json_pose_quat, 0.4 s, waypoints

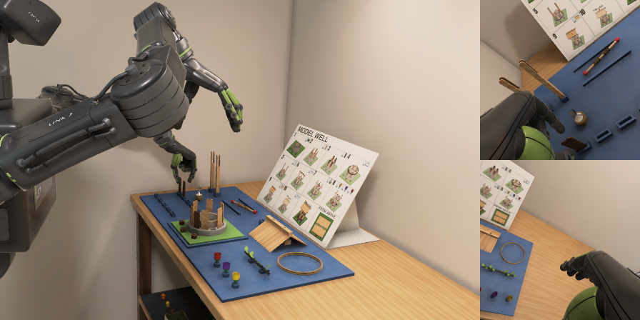R 427 9 392, 0 0 -100, 100 0 0, 96, tips 15 -12 123, 21 106 124, 4 106 125, -13 107 122, -28 104 102. L 413 618 82, 0 -1 -100, -96 -28 0, 12, tips 15 -28 124, 15 -66 125, 7 -43 74, -10 -40 66, -21 -39 59. Base. Camera 330 -1023 601, 16 95 -26, 99 -15 4
{"right": {"position": [0.427, 0.009, 0.392], "rotation": [0.000, 0.707, 0.707, -0.001], "gripper": 0.096, "thumb": [0.015, -0.012, 0.123], "index": [0.021, 0.106, 0.124], "middle": [0.004, 0.106, 0.125], "ring": [-0.013, 0.107, 0.122], "little": [-0.028, 0.104, 0.102]}, "left": {"position": [0.413, 0.618, 0.082], "rotation": [0.002, 0.801, -0.599, 0.002], "gripper": 0.012, "thumb": [0.015, -0.028, 0.124], "index": [0.015, -0.066, 0.125], "middle": [0.007, -0.043, 0.074], "ring": [-0.010, -0.040, 0.066], "little": [-0.021, -0.039, 0.059]}, "base": [0.000, 0.000, 0.000]}

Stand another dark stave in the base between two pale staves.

{"right": {"position": [0.426, 0.009, 0.393]}, "left": {"position": [0.413, 0.618, 0.071], "rotation": [0.001, 0.801, -0.599, 0.002], "thumb": [0.015, -0.028, 0.125], "middle": [0.007, -0.044, 0.073], "little": [-0.021, -0.039, 0.060]}}
